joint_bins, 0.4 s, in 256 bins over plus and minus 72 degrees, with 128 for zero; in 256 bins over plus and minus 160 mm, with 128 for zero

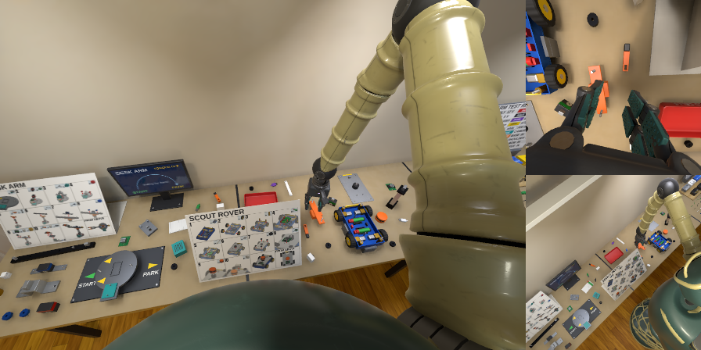R joints 121 17 0 115 119 10 66, 613 -331 900, 0 -1 -100, 34 94 -1, 44. Torso joints 827. Base. Camera 129 -13 1675, 66 -12 -74, -18 -98 0

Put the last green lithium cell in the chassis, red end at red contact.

121 132 151 118 114 148 87 101 128 128 128 128
